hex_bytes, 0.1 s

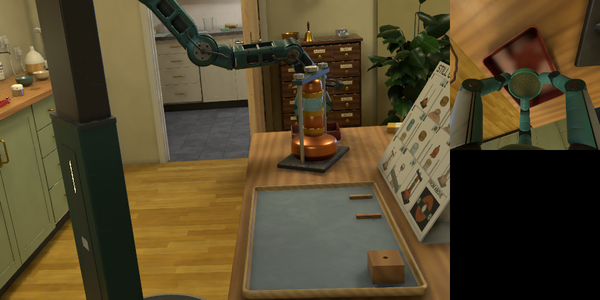R 245 433 1589, 0 100 0, -91 0 -41, 52, tips 0 -36 152, 31 18 152, -27 16 152. Base. Camera 484, -3 30 95, 100 9 0

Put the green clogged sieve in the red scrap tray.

7FA7FA810800800800BE6800800800800800800800800800800800800
